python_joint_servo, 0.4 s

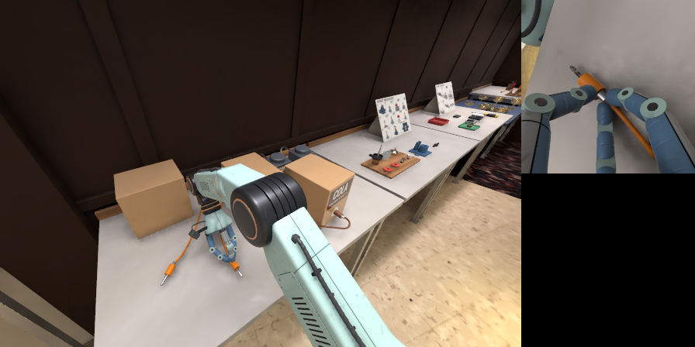R joints -14 42 66 0 101 4, 431 118 14, -63 -11 -77, 76 14 -64, 11, tips 0 -23 146, 8 1 147, -9 1 147. Torso joints 154. Base. Camera 63 174 564, 76 -34 -55, -41 -91 0
arm.servo_j([-0.236, 0.726, 1.144, 0.005, 1.771, 0.069])
arm.gripper.move(0.011)
arm.move_thumb(0.000, -0.023, 0.146)
arm.move_index(0.008, 0.001, 0.147)
arm.move_middle(-0.009, 0.001, 0.147)
torso.move(0.154)
base.move(0.000, 0.000, 0.000)

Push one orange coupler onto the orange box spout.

arm.servo_j([-0.238, 0.683, 1.136, 0.006, 1.816, 0.070])
arm.gripper.move(0.000)
arm.move_thumb(0.000, -0.018, 0.145)
arm.move_index(-0.001, 0.000, 0.142)
arm.move_middle(0.001, -0.001, 0.143)
